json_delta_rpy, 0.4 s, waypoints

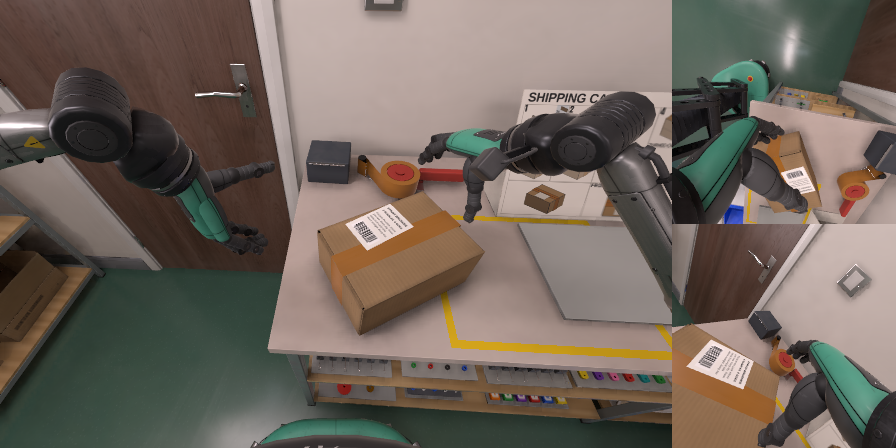R 470 -186 1044, 17 5 -98, 91 38 18, 96, tips 15 -19 119, 21 113 120, 4 113 121, -13 113 118, -27 108 100. L 416 118 1058, 60 -64 -48, 39 -30 87, 96, tips 15 10 123, 21 -103 125, 3 -105 126, -12 -103 121, -28 -104 103. Base. Head 0 45. Camera 109 0 1358, 66 0 -75, 0 -100 0

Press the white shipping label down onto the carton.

{"right": {"position": {"x": -36.8, "y": -60.3, "z": 31.0}, "rotation": {"roll": 2.3, "pitch": -4.6, "yaw": -5.7}, "thumb": {"thumb_x": 0.4, "thumb_y": -16.2, "thumb_z": -11.5}, "index": {"index_x": 0.0, "index_y": 16.8, "index_z": -13.4}, "middle": {"middle_x": 0.0, "middle_y": 16.8, "middle_z": -12.4}, "ring": {"ring_x": 0.0, "ring_y": 18.0, "ring_z": -13.0}, "little": {"little_x": -3.0, "little_y": 17.0, "little_z": -16.0}}, "left": {"position": {"x": 3.8, "y": 9.2, "z": 2.1}, "thumb": {"thumb_x": 0.0, "thumb_y": 1.8, "thumb_z": 0.0}, "index": {"index_x": -0.1, "index_y": -2.9, "index_z": -0.2}, "middle": {"middle_x": 0.1, "middle_y": -1.3, "middle_z": -0.1}, "ring": {"ring_x": 0.0, "ring_y": -4.2, "ring_z": 0.3}, "little": {"little_x": 0.1, "little_y": -0.9, "little_z": -0.5}}, "base": {"forward": -0.1, "left": 0.0, "turn_left": 0.0}}
